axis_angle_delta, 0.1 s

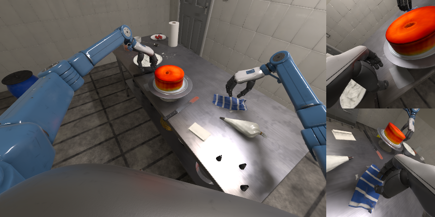R 866 -294 76, 0 3 -100, 4 100 3, 29, tips 22 41 176, 29 91 178, 6 91 178, -18 92 173, -39 95 155. L 948 332 132, 0 0 -100, -61 79 0, 60, tips 21 -26 177, 30 -107 178, 6 -107 178, -18 -108 172, -39 -110 155. Camera 137 19 652, 65 16 -75, 23 -97 0

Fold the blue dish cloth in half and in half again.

right position: 0.3 4.4 -0.2; rotation: -1.00 -0.08 0.00 0.5; gripper: 2.9; thumb: 0.0 -0.1 0.0; index: 0.0 0.0 0.0; middle: 0.0 0.0 0.0; ring: 0.0 0.0 0.0; little: 0.0 0.0 0.0
left position: 0.0 0.0 0.0; gripper: 6.0; thumb: 0.0 0.0 0.0; index: 0.0 0.0 0.0; middle: 0.0 0.0 0.0; little: 0.0 0.0 0.0
